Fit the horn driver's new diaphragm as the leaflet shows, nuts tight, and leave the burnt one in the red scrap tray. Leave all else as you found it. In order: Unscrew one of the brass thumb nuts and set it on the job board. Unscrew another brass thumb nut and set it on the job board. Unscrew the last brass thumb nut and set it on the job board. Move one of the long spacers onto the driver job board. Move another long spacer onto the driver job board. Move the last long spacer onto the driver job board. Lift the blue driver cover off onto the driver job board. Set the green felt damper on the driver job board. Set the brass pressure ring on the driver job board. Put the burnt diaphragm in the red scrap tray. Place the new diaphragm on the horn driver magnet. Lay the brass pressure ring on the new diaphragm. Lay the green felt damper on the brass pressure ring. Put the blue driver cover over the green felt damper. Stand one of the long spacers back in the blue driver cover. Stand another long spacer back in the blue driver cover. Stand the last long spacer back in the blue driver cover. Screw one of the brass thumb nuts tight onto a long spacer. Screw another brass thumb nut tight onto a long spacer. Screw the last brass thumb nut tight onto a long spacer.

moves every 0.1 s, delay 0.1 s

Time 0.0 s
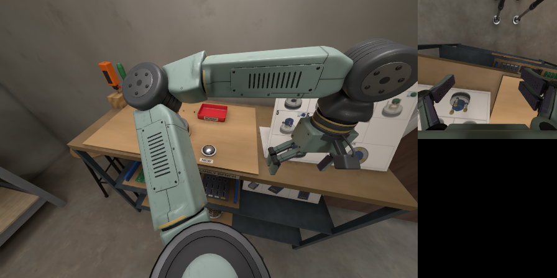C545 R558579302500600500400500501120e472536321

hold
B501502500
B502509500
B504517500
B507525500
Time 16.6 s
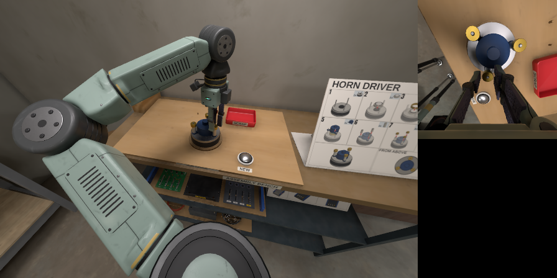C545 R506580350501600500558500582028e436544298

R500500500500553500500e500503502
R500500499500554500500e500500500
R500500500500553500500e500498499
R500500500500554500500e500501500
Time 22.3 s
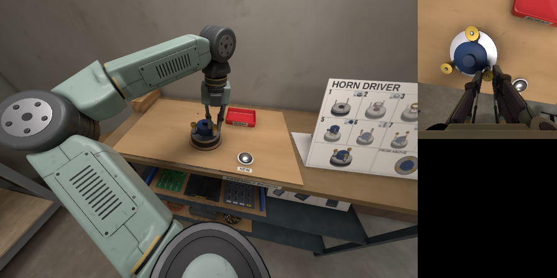C545 R506580350500600500598500520020e437538294

R500500500500446500500e499504503
R500500500500447500500e500500501
R500499500500447500500e500500500
R500499500500448500500e502495497
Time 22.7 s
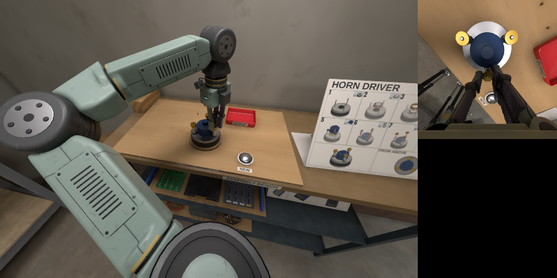C545 R506580349500600500552500585020e437539295

R500499501500456500500e503491495
R500500501500467500514e500500500
R499500501500482500507
Re499504503
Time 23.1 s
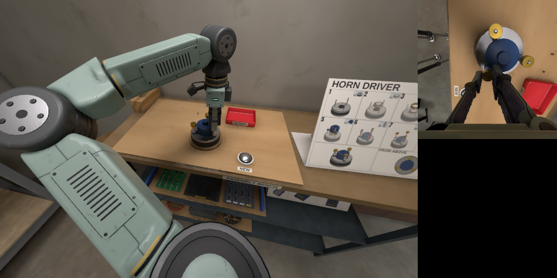C545 R506580350500600500497500600024e437537294

hold
R500500500500502500500
R501500500500512500500
R501500500500525500500
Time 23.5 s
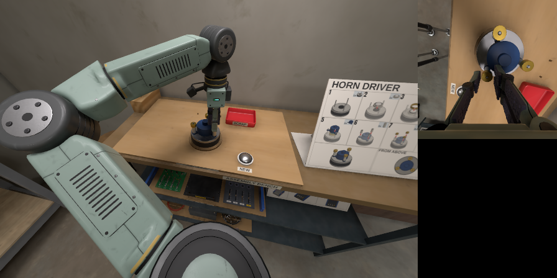C545 R506580350500600500498500600028e437539295

R500500500500539500500
R500500500500549500500
R500500500500552500500e499515509
R500500500500554500500e500510506
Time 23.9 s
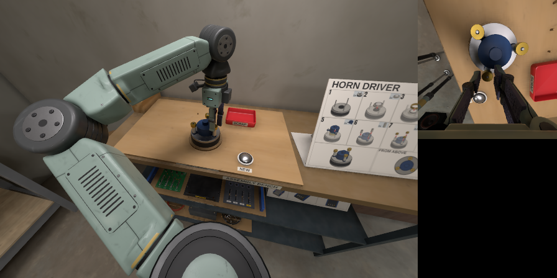C545 R506580350500600500557500582028e436546299

R499500500500554500500e500500500
R500500500500554501500e500499499
R500500500500554501500e500499499
R500500500500553500500e500497498
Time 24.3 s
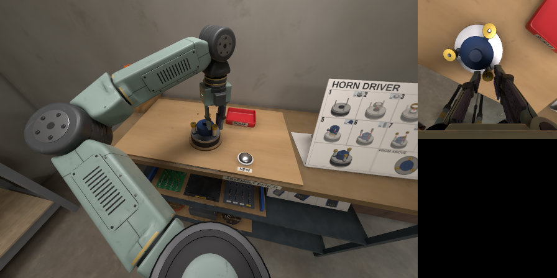C545 R506580350500600500599500515028e436547300

R500500500500554500500e499500500
R500500500500553500500e499499499
R500500500500554500500e500503501
R500500500500553500500e500501500
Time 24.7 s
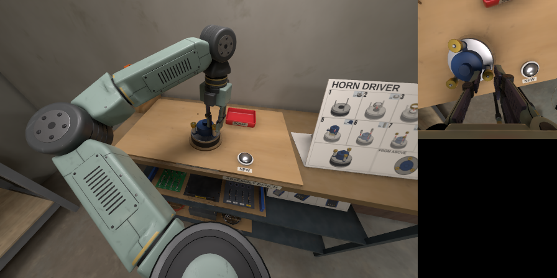C545 R506580350500600500578500438028e436547300

R500500500500554500500e500501501
R500500500500554500500e499501500
R500500500500554500500e500498499
R500500500500553500500e500500500
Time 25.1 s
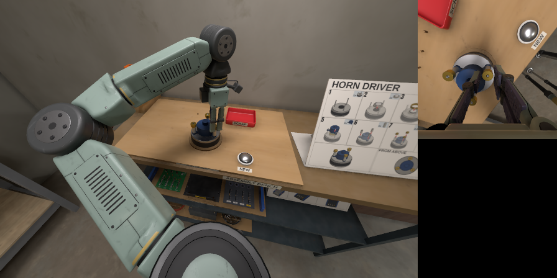C545 R506580350500600500508500400028e436547300

R500500499500553500500e500498498
R500501500500554500500e500499499
R500500500500554500500e500499500
R500500500500553500500e500503502
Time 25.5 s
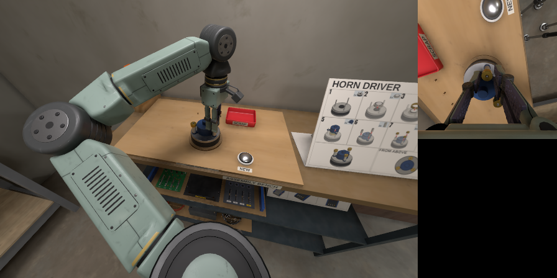C545 R506580350500600500441500419028e436546300

R500500500500555500500e500502501
R500500500500555500500e500499499
R500500500500554500500e500500500
R500500500500551500500e500498499
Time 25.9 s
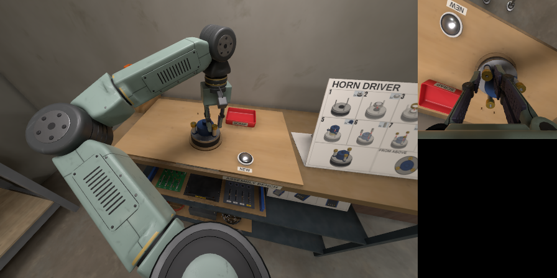C545 R506580350500600500400500499028e436547300

R500500500500543500500e500499500
R500500500500533500500
R500500500500518500500
hold
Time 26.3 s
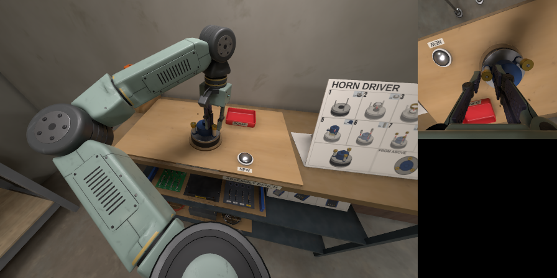C545 R506580350500600500414500551028e436548300

hold
R500500500500499500484
hold
hold
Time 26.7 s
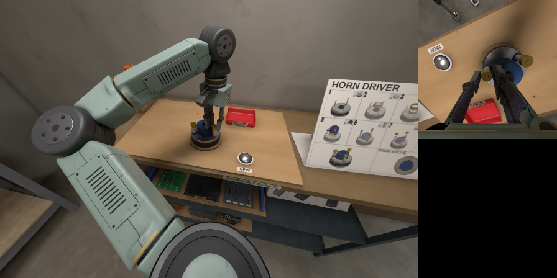C545 R506580350500600500417500555027e436549301

hold
hold
hold
hold
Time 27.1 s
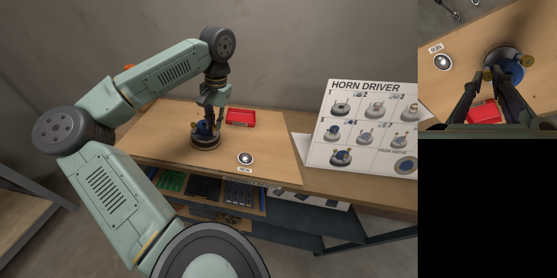C545 R506580349501600500417501555021e436549301

hold
hold
hold
R499500501500488501500
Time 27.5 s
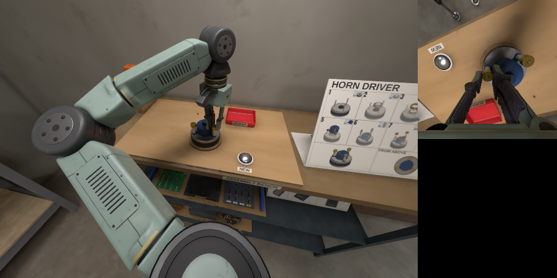C545 R506580349501600500417501555020e436549301

R499500500500474501500
R499500500500460500500
R498500500500451500500e502476485
R498499500500447501500e503477486
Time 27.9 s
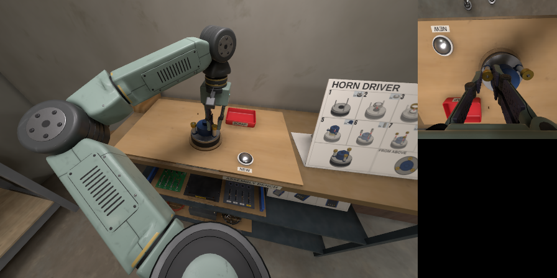C545 R506580349501600500400501504020e436542297

R498499500500445501500e502489493
R498499500500444501500e501497499
R499499500500445501500e501496498
R498499500500446501500e500499500
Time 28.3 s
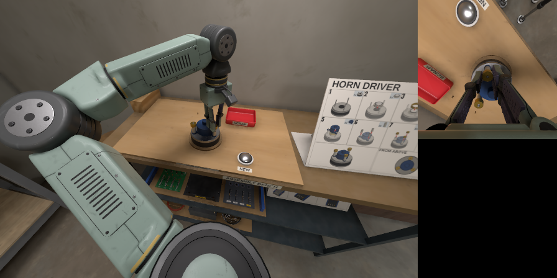C545 R506580349500600500429500429020e437538295

R498499500500445500500e500498499
R498499500500445500500e501497499
R499499500500445501500e501499500
R499499500500445501500e500500500
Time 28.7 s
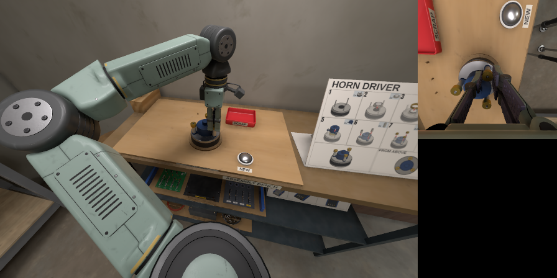C545 R506580350500600500492500400020e437538295

R499499500500445500500e500500500
R499499499500444500500e499502500
R499499499500446500500e500498499
R499499500500445500500e500500500
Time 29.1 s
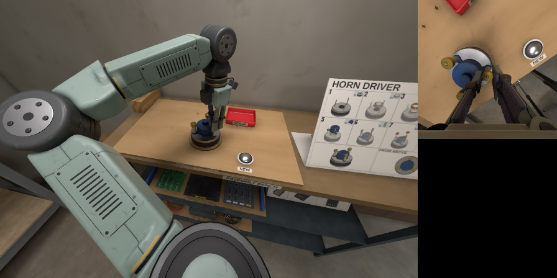C545 R506580350500600500575500434020e437538295

R499499500500445500500e500498499
R499499500500445500500e500499499
R499499500500446500500e499503501
R499499500500447500500e500501500
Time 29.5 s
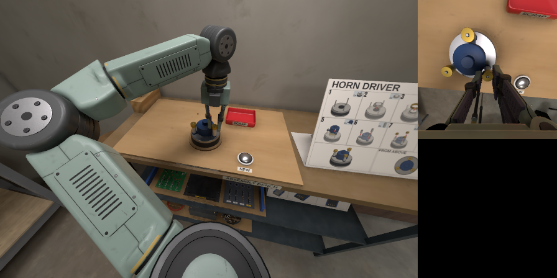C545 R506580350500600500600500509020e437539295

R499499500500445500500e500499499
R499499500500446500500e500500500
R499499500500446500500e500497498
R499499500500447500500e500499499
